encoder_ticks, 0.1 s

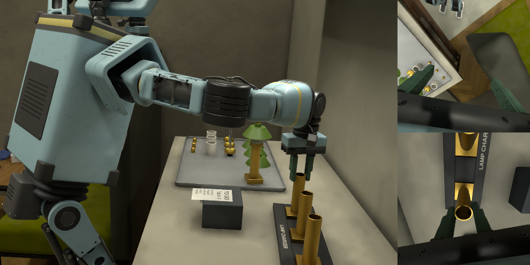R joints 47 90 -36 96 -91 83 126, 380 -577 962, 1 1 -100, -87 49 -1, 32. L joints 4 139 37 119 138 -79 47, 353 249 1213, 0 0 -100, 0 100 0, 110. Torso joints 470. Base. Camera -516 -1195 1382, 62 73 -28, 77 -64 4
2588,3067,1643,3145,1014,2995,3484,32,2090,3629,2467,3399,3617,1150,2578,110,470,0,0,2048

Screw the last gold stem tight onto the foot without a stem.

2583,3068,1646,3148,1012,2993,3719,28,2091,3629,2467,3400,3617,1150,2578,110,470,0,0,2048
